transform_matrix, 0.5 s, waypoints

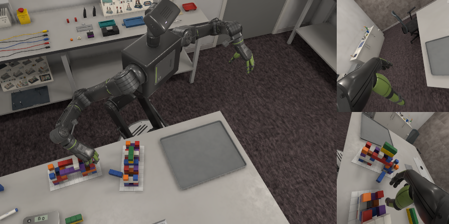R 51 -531 165, 3 -3 -100, 92 40 1, 39, tips 15 19 125, 24 73 126, 6 73 125, -10 40 66, -21 39 60. L 366 344 367, 0 0 -100, -100 0 0, 96, tips 15 12 123, 21 -106 124, 4 -106 125, -13 -107 122, -28 -104 102. Base. Camera 700 -839 1469, -33 49 -81, 79 61 6
right matrix: -0.395 0.918 0.028 0.051 0.918 0.396 -0.034 -0.531 -0.043 0.012 -0.999 0.165; gripper: 0.039; thumb: 0.015 0.019 0.125; index: 0.024 0.073 0.126; middle: 0.006 0.073 0.125; ring: -0.010 0.040 0.066; little: -0.021 0.039 0.060
left matrix: 0.000 -1.000 0.000 0.366 -1.000 0.000 -0.001 0.344 0.001 0.000 -1.000 0.367; gripper: 0.096; thumb: 0.015 0.012 0.123; index: 0.021 -0.106 0.124; middle: 0.004 -0.106 0.125; ring: -0.013 -0.107 0.122; little: -0.028 -0.104 0.102
base: 0.000 0.000 0.000

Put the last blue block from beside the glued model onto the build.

right matrix: -0.919 0.389 0.061 0.098 0.391 0.920 0.010 -0.500 -0.052 0.033 -0.998 0.157; gripper: 0.037; thumb: 0.015 0.020 0.125; index: 0.024 0.072 0.126; middle: 0.006 0.073 0.126; ring: -0.010 0.041 0.066
left matrix: 0.000 -1.000 0.001 0.366 -1.000 0.000 -0.003 0.344 0.003 -0.001 -1.000 0.367
